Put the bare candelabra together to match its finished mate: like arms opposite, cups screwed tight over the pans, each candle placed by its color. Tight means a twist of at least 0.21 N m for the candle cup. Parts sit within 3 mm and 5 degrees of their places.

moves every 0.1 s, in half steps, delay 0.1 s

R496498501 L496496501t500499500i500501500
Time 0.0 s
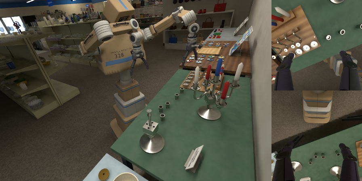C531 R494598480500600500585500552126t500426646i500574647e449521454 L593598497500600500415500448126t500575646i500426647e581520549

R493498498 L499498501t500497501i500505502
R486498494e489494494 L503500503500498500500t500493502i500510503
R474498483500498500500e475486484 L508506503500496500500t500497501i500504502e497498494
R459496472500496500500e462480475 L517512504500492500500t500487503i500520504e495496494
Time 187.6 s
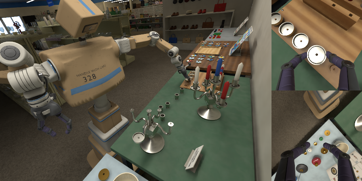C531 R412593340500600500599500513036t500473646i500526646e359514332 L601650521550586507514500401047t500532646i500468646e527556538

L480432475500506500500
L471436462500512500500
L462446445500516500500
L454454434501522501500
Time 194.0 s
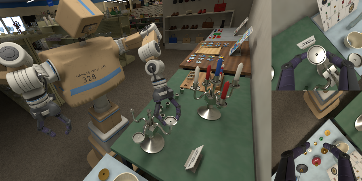C531 R412593339501600500599499513036t500473646i500526646e359514332 L524605354518587454406501465047t500532646i500468646e515532441

L500502503
L500502503
L498502504
L500504503
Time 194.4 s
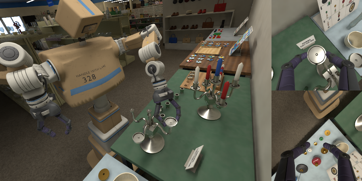C531 R412593339501600500599499513036t500473646i500526646e359514332 L524607354518587454406501465047t500532646i500468646e515532440

L500504503
L500504503
L498502504
L500502506
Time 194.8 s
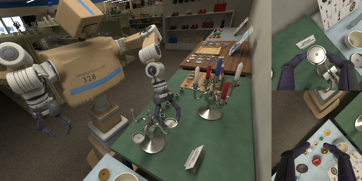C531 R412593339501600500599499513036t500473646i500526646e359514332 L524608354518587454406501465047t500532646i500468646e516533440

L501504504
hold
L498496504
hold
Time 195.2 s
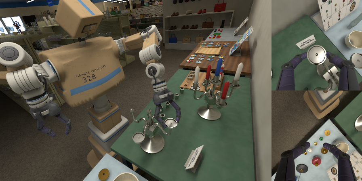C531 R412593339501600500599499513036t500473646i500526646e359514332 L524608354518587453406501465047t500532646i500468646e516534440

hold
L500498503
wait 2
Lt500493498i500510498
Lt500497500i500504500
Lt500501500i500499500
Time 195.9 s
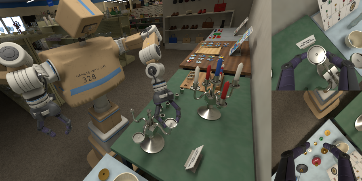C531 R412593339501600500599499513036t500473646i500526646e359514332 L524608354518587454406501465047t500532646i500468646e516533440

Lt500503500i500497500
Lt500504500i500496500
hold
Lt500503500
hold
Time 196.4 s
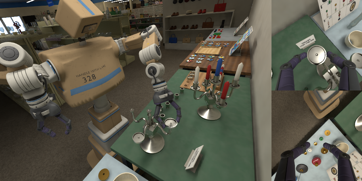C531 R412593339501600500599499513036t500473646i500526646e359514332 L524608354518587454406501465056t500537646i500464646e516533440

Lt500505500i500496500
Lt500505500i500494500
hold
hold
hold
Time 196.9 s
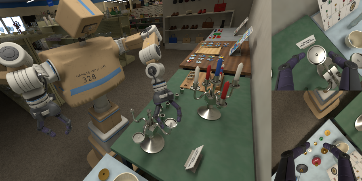C531 R412593339501600500599499513036t500473646i500526646e359514332 L524608354518587454406501465066t500542646i500459646e516533440

hold
L498492504
L498484504
L501470504
L501460507
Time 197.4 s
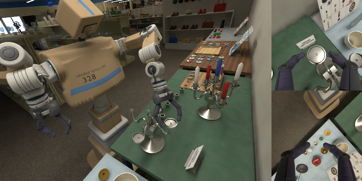C531 R412593339501600500599499513036t500473646i500526646e359514332 L524607354518587454406501465067t500542646i500458646e516533440

L502456523500496500500
L503460543500494500500
L506464567500492500500
L508470584500490500500
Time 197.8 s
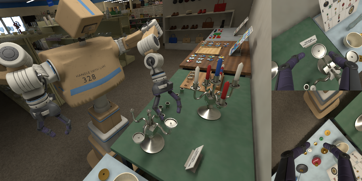C531 R412593339501600500599499513036t500473646i500526646e359514332 L524598360520586454407501462067t500542646i500458646e517527444

L509474594500488500500
L510478595501486501500
L513486593501484501500
L519496593501484501500
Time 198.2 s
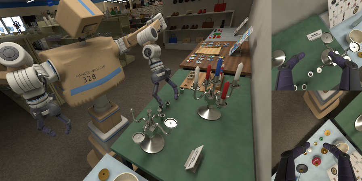C531 R412593339501600500599499513036t500473646i500526646e359514332 L526594378524586455411500454067t500542646i500458646e526522458

L525506593501482501500
L528512591501480501500
L529514592503480500500
L529514592503480500500
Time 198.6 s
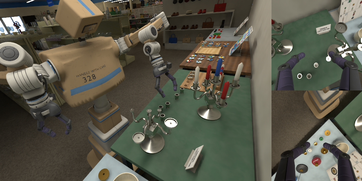C531 R412593339501600500599499513036t500473646i500526646e359514332 L532595399530586459419500442067t500542646i500458646e533521475

L526514592501480501500e515500562
L525514591501482501500e505488563
L521510578500484500500e503490554
L516508560501486499500
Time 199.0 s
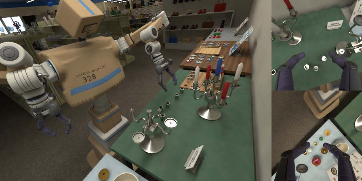C531 R412593339501600500599499513036t500473646i500526646e359514332 L537598415534586463426500433067t500542646i500458646e535521485

L512506540503492500500
L507504526503496500500
L504500513
L500498506500498500500
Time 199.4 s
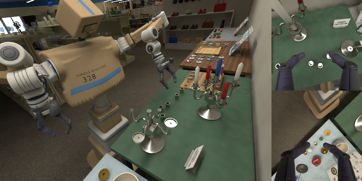C531 R412593339501600500599499513036t500473646i500526646e359514332 L540600423536586465430501429067t500542646i500458646e536521492

hold
hold
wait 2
L497498500
hold
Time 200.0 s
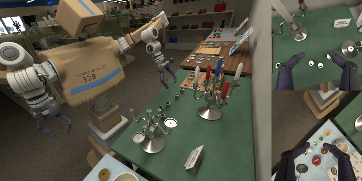C531 R412593339501600500599499513036t500473646i500526646e359514332 L540600423536586465430500428067t500542646i500458646e536521492

L497498500
hold
hold
hold
B499504500
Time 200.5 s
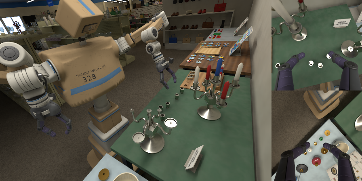C531 R412593339501600500599499513036t500473646i500526646e359514332 L540600423536586465430500428067t500542646i500458646e536521492

B496515500
B493529500
L504498510 B491540500
B490543500
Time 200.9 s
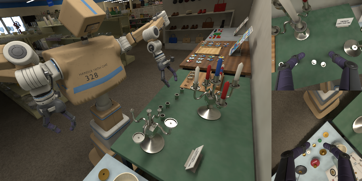C531 R416593346501600500599499513036t500473646i500526646e362513337 L543600429536586466430501428067t500542646i500458646e539521498

B491538500
B493528500
hold
hold
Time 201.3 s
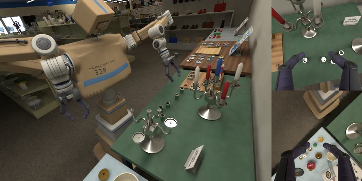C531 R424593360500600499599500513036t500473646i500526646e370514351 L552600443536586465430500428067t500542646i500458646e547521511

hold
hold
hold
R500496506 L505500512500498500500
